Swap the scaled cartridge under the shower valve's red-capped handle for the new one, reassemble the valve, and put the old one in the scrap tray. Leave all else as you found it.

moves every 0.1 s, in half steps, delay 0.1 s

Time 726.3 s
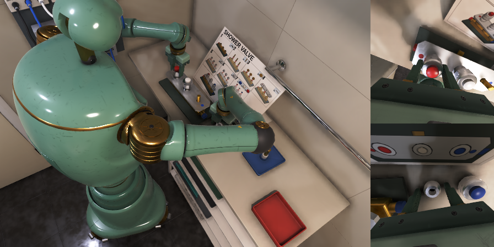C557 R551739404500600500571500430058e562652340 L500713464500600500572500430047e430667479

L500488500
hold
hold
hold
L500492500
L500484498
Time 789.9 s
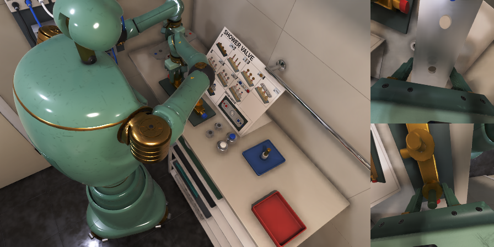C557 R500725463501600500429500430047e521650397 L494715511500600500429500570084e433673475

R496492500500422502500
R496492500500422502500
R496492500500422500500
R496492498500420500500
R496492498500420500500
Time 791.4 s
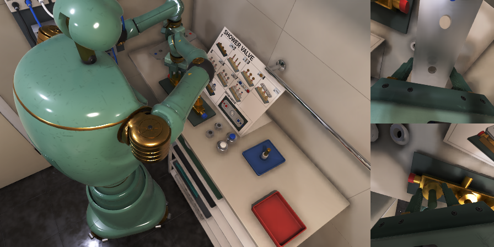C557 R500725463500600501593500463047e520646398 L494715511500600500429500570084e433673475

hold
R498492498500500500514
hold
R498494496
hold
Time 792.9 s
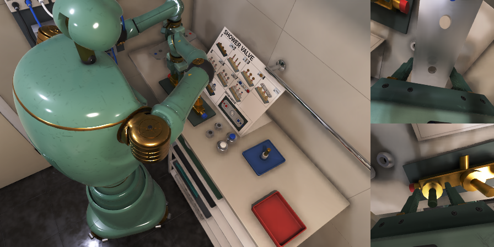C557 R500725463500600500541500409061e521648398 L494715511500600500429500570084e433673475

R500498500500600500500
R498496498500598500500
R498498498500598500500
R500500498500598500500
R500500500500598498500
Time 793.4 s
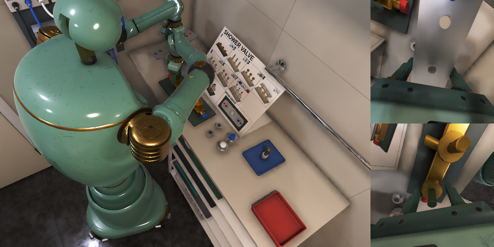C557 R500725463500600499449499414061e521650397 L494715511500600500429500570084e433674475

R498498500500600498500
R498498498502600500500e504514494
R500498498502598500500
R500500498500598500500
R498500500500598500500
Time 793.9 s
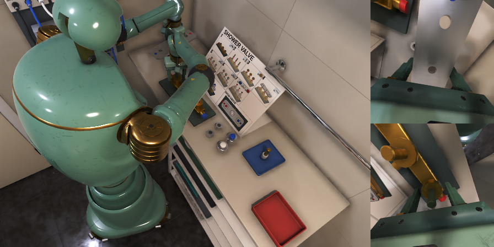C557 R500725463500600500402500483061e521652396 L494715511500600500429500570084e433673475

R498498500500598500500
R502498498500598500500
R500500498500600500500
R498500498500600500500
R498498500500598498500
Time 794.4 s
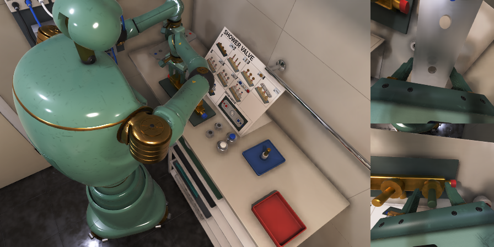C557 R500725463499600500436500577061e521656395 L494715511500600500429500570084e433673475

R500498498500598498500e498516498
R498498498500598500500
R500498498500598500500
R498500498500598500500
R498500498500590500500
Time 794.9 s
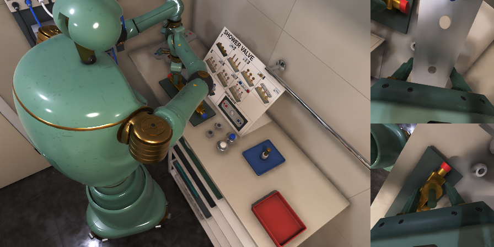C557 R500725463500600500526500597061e521659395 L494715511500600500429500570084e433673475

R500498500500580500500
R500498500500562500500
R500498500500544500500
R500500498500524500500
hold
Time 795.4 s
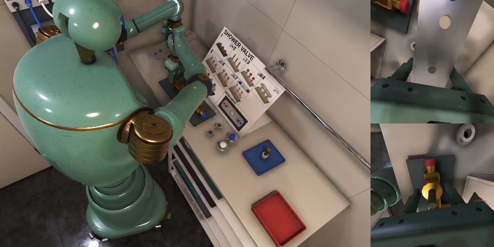C557 R500725463500600500577500564061e520661394 L494715511500600500429500570084e433673475

hold
hold
R498498500500498500460
R498498500500500500460
R500498498500500500460
R500498498500500500490
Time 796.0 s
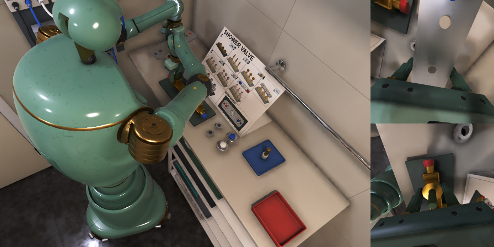C557 R500725463500600500577500564047e520661394 L494715511500600500429500570084e433673475

R500496498500496500490
R500494498500488500490
R500492498500480500500
R500492498500472500500
R500492498500460500500
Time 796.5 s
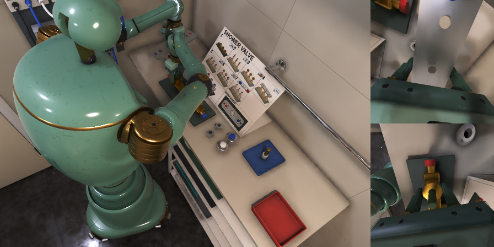C557 R500725463500600500570500572047e521661394 L494715511500600500429500570084e433673475

R500492498500446500500
R498492500500434500500
R500492500500424500500
R500492500500418500500
R500492500500418500500
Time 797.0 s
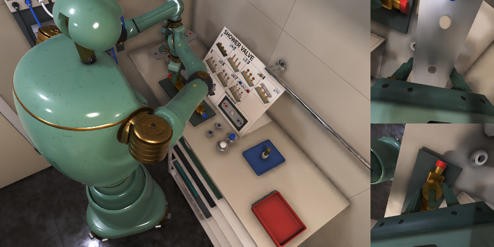C557 R500725463499600500516500599047e521658395 L494715511500600500429500570084e433673475

R500492500502420500500
R500492500502418500500
R500492500502418498500
R500492500502418498500e502492502
R500492500502422500500
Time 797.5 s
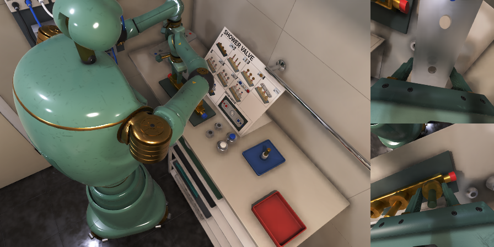C557 R500725463500600500441500581047e521655396 L494715511500600500429500570084e433673475

R500492500500430500500
R500492500500442500500
R500492500502456500500
R500492500502472500500
hold
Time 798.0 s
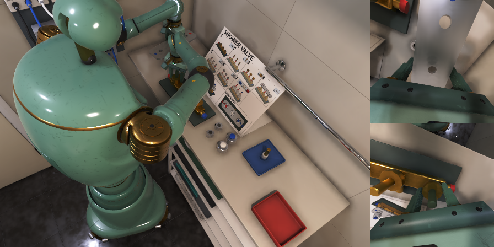C557 R500725463500600499407500538047e522654396 L494715511500600500429500570084e433673475

R500492500500498500500
hold
hold
R500490502502492500500
R498490502502484500500
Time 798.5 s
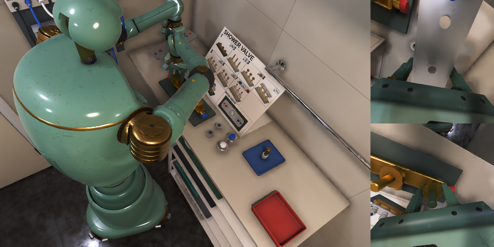C557 R500725463500600499406500535047e521654396 L494715511500600500429500570084e433673475

R498490502502476500500
R500490500502468500500
R500490500502454500500
R498490502500440500500
R498490502500428500500
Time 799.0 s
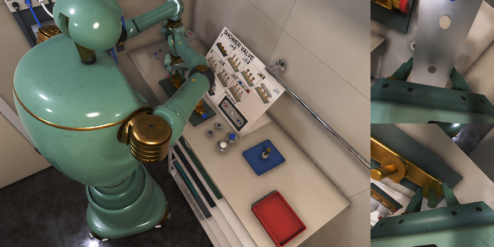C557 R500725463500600500400500507047e522653396 L494715511500600500429500570084e433673475

R498490500502422500500
R498490500502420502500
R498490500500418502500
R498490500500418500500
R496490500502418500500
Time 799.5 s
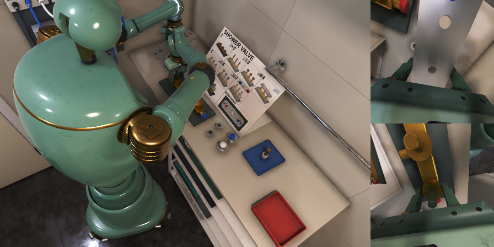C557 R500725463500600499427500432047e521650397 L494715511500600500429500570084e433673475

R496492500500418500500
R496492500500418500500
R498492500500418502500
R498492500500418502500
R498494500500420500500
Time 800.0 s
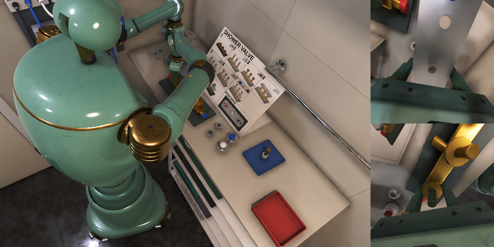C557 R500724463500600500489500401046e521648397 L494715511500600500429500570084e433673475

R498494500500420500500
R498494500500426500500e502500500
R498494500500434500500
R498494500500448500500
R498494500500464500500
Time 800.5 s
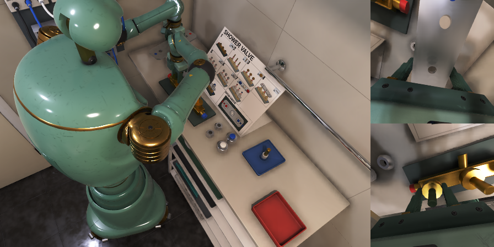C557 R500724463500600500562500422046e521647398 L494715511500600500429500570084e433674475

R498494500500480500500
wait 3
R498492500
R498490500
R498488500
hold
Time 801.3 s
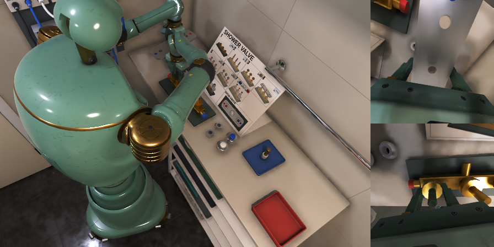C557 R500724463500600500572500430046e521647398 L494715511500600500429500570084e433674475

hold
R498490500500492500500
R498492500500480500500
R498492502500466500500
R498492502500454500500
R498492502502456500500
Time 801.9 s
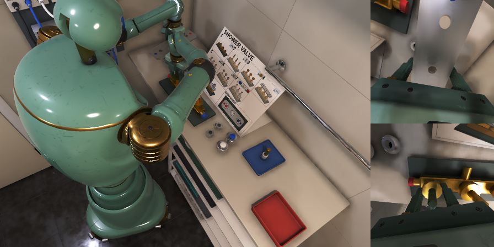C557 R500724463500600500582500442046e521647398 L494715511500600500429500570084e433673475

R498492502502466500515
R498492502500482500500
hold
hold
R500502498500502500500
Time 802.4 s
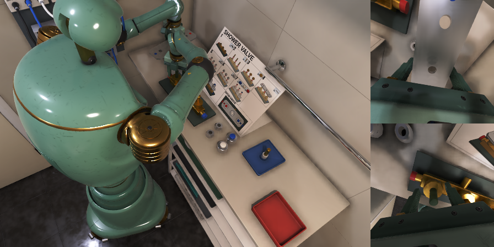C557 R500723464500600500594500465061e520646398 L494715511500600500429500570084e433674475

R500504496500512500500
R500506496500524500500
R500504498502532500500
R500500500502540500500
R498498500500556500500
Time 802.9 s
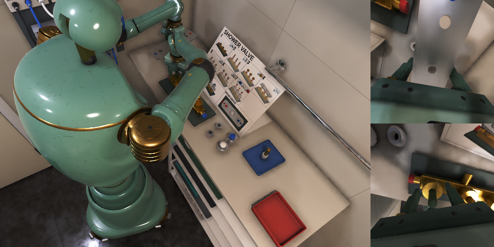C557 R500725463500600500585500447061e521647398 L494715511500600500429500570084e433674475

R498498498500572500500
R498500498500586500500
R500498498500596500500
R498498498500598500500
R498498500500598500500
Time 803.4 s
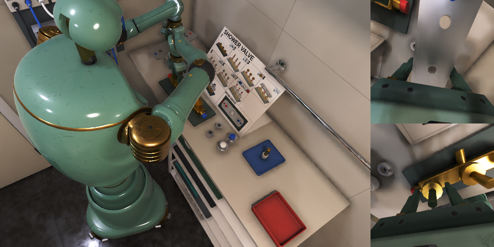C557 R500725463500600500523500403061e521648397 L494715511500600500429500570084e433674475

R500498500500598500500
R500498498500598500500
R500500498500598500500e502514496
R498500498500600500500
R498498498500600500500
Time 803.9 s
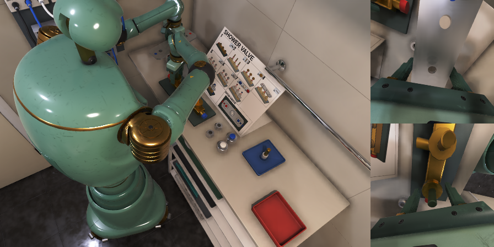C557 R500725463500600500441500419061e521650397 L494715511500600500429500570084e433673475

R498498500500598500500
R500498500500598498500
R500498498500600498500
R500498498500598500500
R500500500500598500500
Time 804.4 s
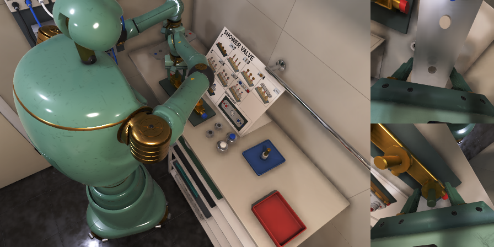C557 R500724463500600499401500511061e521652396 L494715511500600500429500570084e433673475

R498500500500600500500
R498500500500598500500e502518496
R500498498500598498500
R500498498500598498500
R498498498500598500500
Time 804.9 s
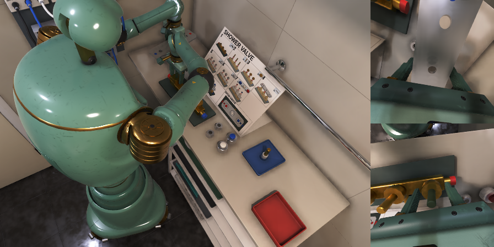C557 R500725463500600500444500583061e521656396 L494715511500600500429500570084e433674475

R498500498500600500500
R498500498500598500500
R498498500500596500500
R500498498500590500500
R500500498500580500500
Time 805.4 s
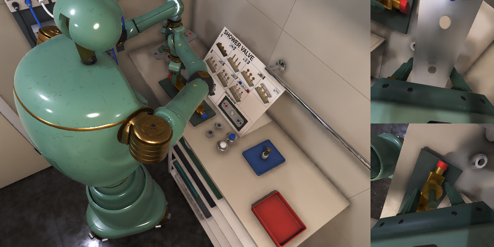C557 R500725463499600500535500594061e521659395 L494715511500600500429500570084e433673475

R500500500500562500500
R500498498500544500500
R498498498500524498500
hold
R500500500500500500500
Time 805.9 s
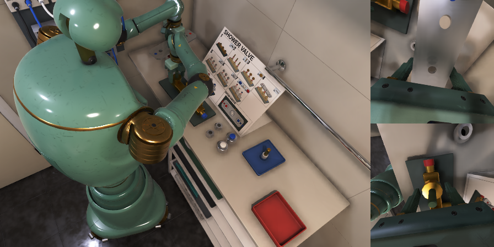C557 R500725463500600500577500564061e521661395 L494715511500600500429500570084e433673475

hold
R498498498500498500460
R498498498500500500460
R500498498500500500460
R498498498500500500490
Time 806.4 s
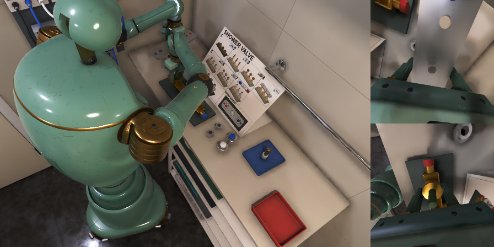C557 R500725463500600500577500564046e521661395 L494715511500600500429500570084e433673475

R498498498500498500490
R498494498500492500490
R498492498500484500500
R498490498500474500500
R498490498500466500500
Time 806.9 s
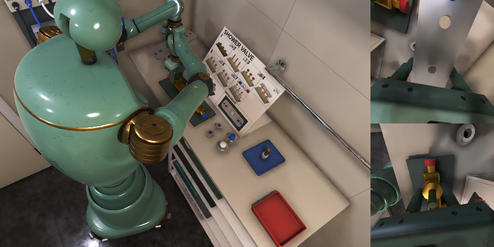C557 R500725463500600500569500572046e521660395 L494715511500600500429500570084e433674475

R498490498500450500500e500496500
R498490498500434500500
R498492498500422500500
R498492500500416500500
R500492500500412500500
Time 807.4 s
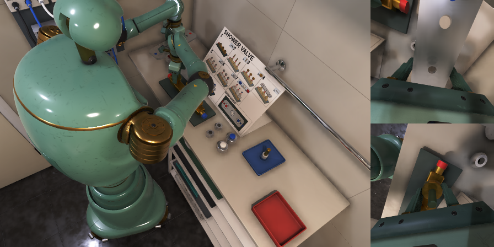C557 R500725463500600500511500599046e521658395 L494715511500600500429500570084e433673475

R500492500500412500500
R500492500500412500500
R500492500500410500500
R500492500500410500500
R498490500500412500500
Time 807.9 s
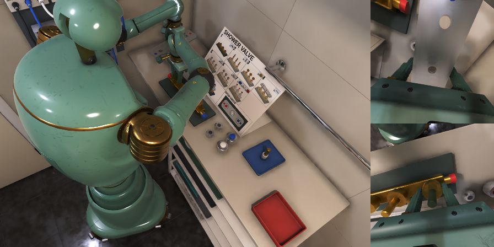C557 R500725463499600499432500573046e522655396 L494715511500600500429500570084e433673475

R498490500502420500500
R498490500502428500500
R498490500502444500500
R498490502502460500500
R498490502500478500500
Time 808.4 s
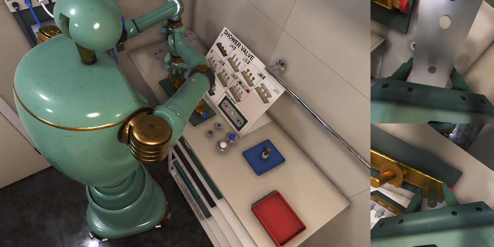C557 R500725463500600499403500524046e522653396 L494715511500600500429500570084e433673475

hold
hold
R498490500502494500500
R498488500502484500500
R498488500502476500500
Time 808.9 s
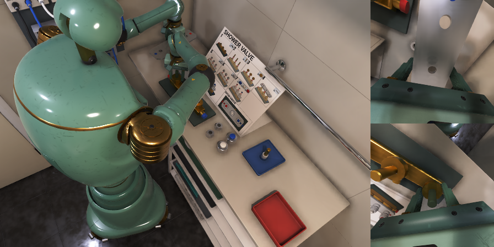C557 R500725463500600499401500511046e522652396 L494715511500600500429500570084e433673475

R498488500502466500500
R498488500502450500500
R498488500502436500500
R498488500500422500500
R498490500500414500500
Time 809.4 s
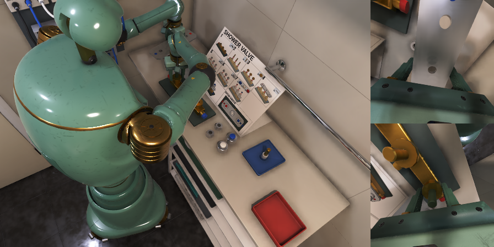C557 R500725463500600499409500459046e521650397 L494715511500600500429500570084e433673475

R498490500500412500500
R498490500500412502500
R498490500500412502500
R496490500500410500500
R496490500500410500500
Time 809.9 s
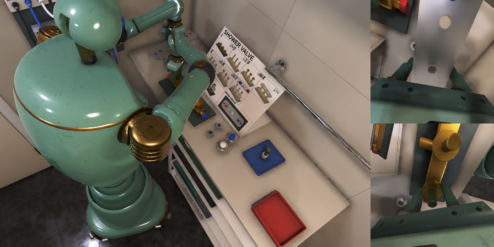C557 R500725463500600500463500407046e521649397 L494715511500600500429500570084e433673475

R496490500500412500500e502496500
R498490500500412500500
R498490500500412500500
R498490500500410500500
R498490500500412500500
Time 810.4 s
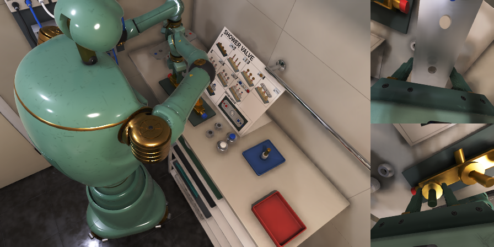C557 R500724463500600500554500416046e521647398 L494715511500600500429500570084e433674475

R498490500500418500500
R498492500500428500500
R498492498500444500500
R498492498500460500500
R498492498500480500500
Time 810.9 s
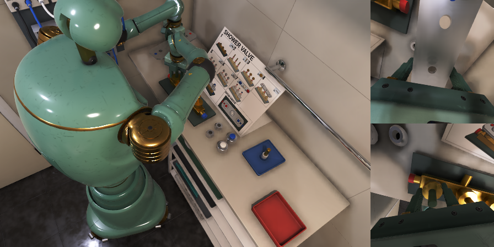C557 R500724463500600500592500460046e521646398 L494715511500600500429500570084e433674475

R498492498500494500500
hold
hold
R498492498500500500515
hold
hold
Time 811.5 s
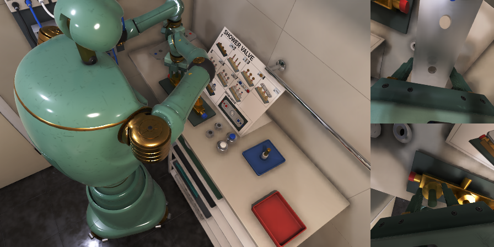C557 R500724463500600501594500465061e521645398 L494715511500600500429500570084e433674475

hold
R500502500500508500500
R500504500500518500500
R498504498500526500500
R498502498500534500500
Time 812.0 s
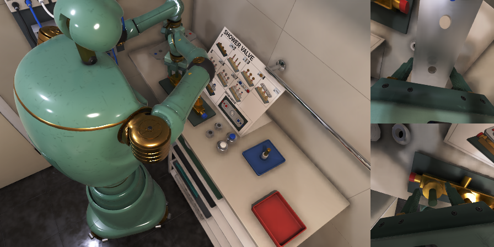C557 R500724464500600500591500459061e521646398 L494715511500600500429500570084e433674475

R500500498500548500500
R500498500500566500500
R500498500500580500500
R498498498500590500500
R498498498500596500500
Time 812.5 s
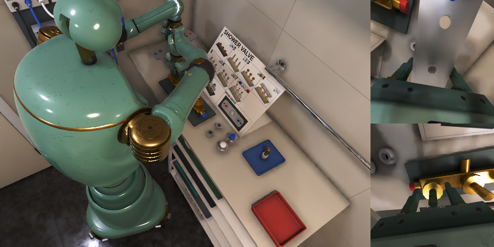C557 R500724464500600500549500413061e521647398 L494715511500600500429500570084e433674475

R498500498500598500500
R500500498500600500500e502514496
R500500498500600500500
R500498498502598500500
R500498500500598498500
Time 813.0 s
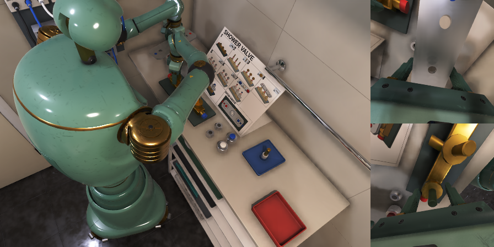C557 R500725463500600500457500410061e521650397 L494715511500600500429500570084e433673475

R500498500500598500500
R498498498500598500500
R498498498500600500500
R500498498500600498500
R500498498500598500500
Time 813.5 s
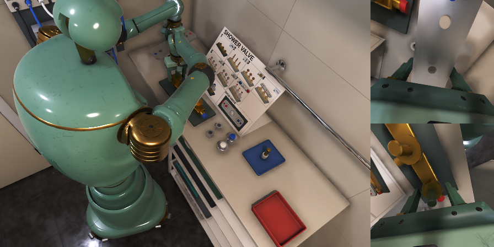C557 R500724464500600499404500473061e521651397 L494715511500600500429500570084e433673475

R500498500502598500500
R500500498500600500500
R498498498500598500500e498518498
R498498500500598498500
R498498500500598500500
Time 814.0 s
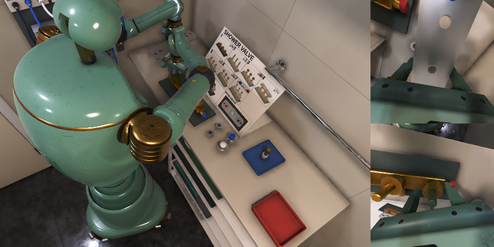C557 R500724463500600500429500571061e521655396 L494715511500600500429500570084e433673475

R498500498500598500500
R500500498500598500500
R500500498500598500500
R500498498500598500500
R498498500500594500500
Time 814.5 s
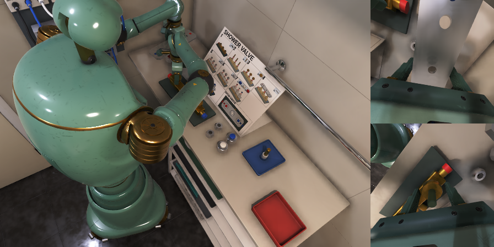C557 R500724463499600500517500599061e521658395 L494715511500600500429500570084e433673475

R498498500500586500500
R498498498500572500500
R500500498500554500500
R500500498500534500500
hold
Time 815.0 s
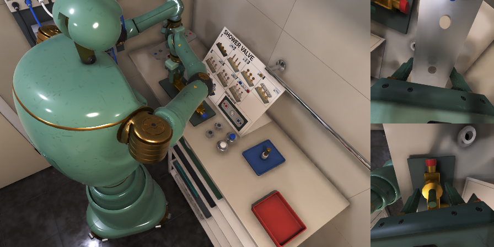C557 R500725463500600500575500566061e521660394 L494715511500600500429500570084e433673475

hold
hold
R500498500500500500460
R500498500500500500460
R498498500500500498460
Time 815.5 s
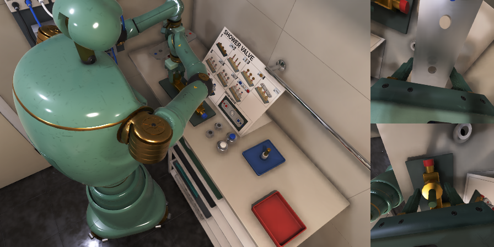C557 R500725463499600500577500563046e521660394 L494715511500600500429500570084e433673475

R498498500500500500490
R498496500500496500490
R498492498500488500490
R498490498500478500500
R498490500500468500500
